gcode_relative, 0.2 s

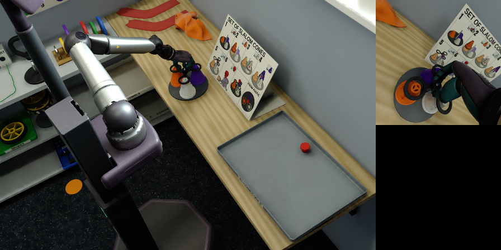R 517 305 117, 0 0 -100, 97 -23 0, 21, tips 15 27 124, 24 62 125, 6 63 125, -10 43 56, -22 42 51. Base. Camera -191 -992 1434, 29 58 -76, 79 -60 -16

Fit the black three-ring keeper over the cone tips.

G91 G1 X-0.8 Y0.1 Z-4.0 A0.0 B0.0 C0.0 S6.2
